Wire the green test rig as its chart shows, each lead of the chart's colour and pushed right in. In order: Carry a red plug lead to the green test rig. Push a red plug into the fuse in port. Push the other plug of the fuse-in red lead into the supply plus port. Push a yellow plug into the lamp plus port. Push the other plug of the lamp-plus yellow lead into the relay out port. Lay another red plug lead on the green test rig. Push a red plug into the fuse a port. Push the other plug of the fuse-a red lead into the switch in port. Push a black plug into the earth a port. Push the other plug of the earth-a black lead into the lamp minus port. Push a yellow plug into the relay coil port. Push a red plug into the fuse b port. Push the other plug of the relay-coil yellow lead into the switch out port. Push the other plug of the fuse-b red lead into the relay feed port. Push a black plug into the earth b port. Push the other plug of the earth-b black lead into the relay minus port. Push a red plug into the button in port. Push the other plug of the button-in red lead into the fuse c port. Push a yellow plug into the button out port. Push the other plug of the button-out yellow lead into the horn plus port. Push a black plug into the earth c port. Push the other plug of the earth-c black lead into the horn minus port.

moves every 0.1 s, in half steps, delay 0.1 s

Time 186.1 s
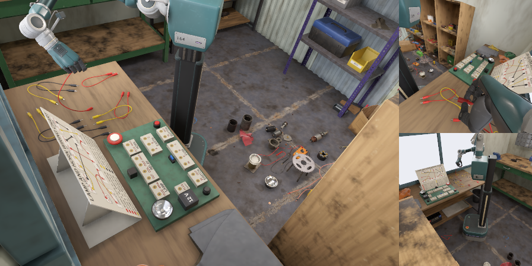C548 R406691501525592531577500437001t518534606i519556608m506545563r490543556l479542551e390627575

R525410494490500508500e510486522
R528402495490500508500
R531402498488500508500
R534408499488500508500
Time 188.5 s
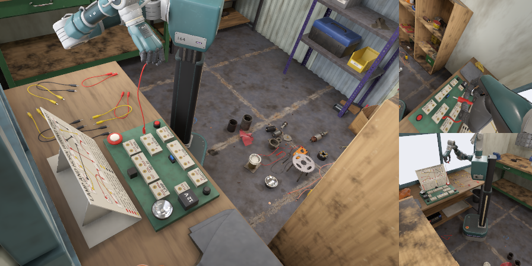C548 R484648460503600504574501433000t518535607i520556608m506545563r490543556l478542550e408652496

R578502467t501507497i501493496
R573502473498502501500t501508496i502491495
R572500475498502501500t500507497i500493496
R568500477496502501500t500508496i500492495
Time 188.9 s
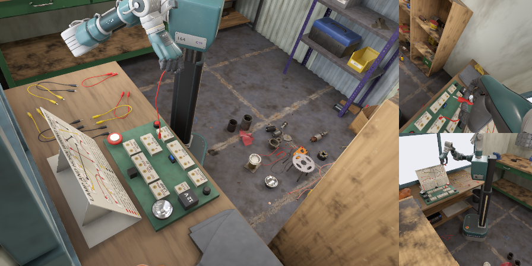C548 R497649454502600503573501432001t518535607i520556608m506546562r490543556l478542550e416650488

R566500477t501507497i501493496
R563502481
R559502482498502501500
R554504484
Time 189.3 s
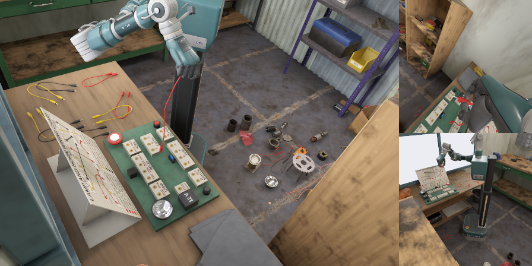C548 R511649449502600502573500431001t518535607i519556608m506546562r490543556l478542550e426648480

R548504486
R545506489498500501500
R542504492
R530504496
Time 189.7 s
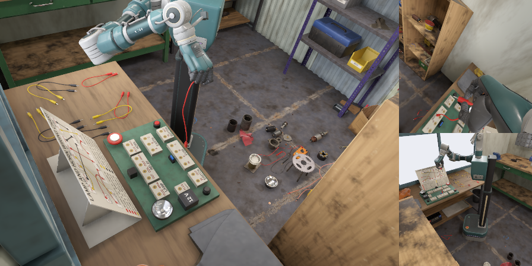C548 R520650445501600501572500431001t518535607i519556608m506546562r490543556l478542550e434646475

hold
hold
hold
hold
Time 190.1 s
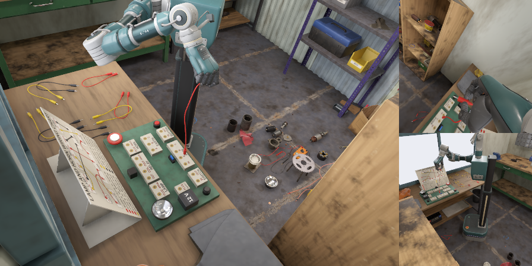C548 R524651444501600501572500431001t518535607i519556608m506546562r490543556l478542550e437646474

hold
hold
R514500497499502503500
R523502494
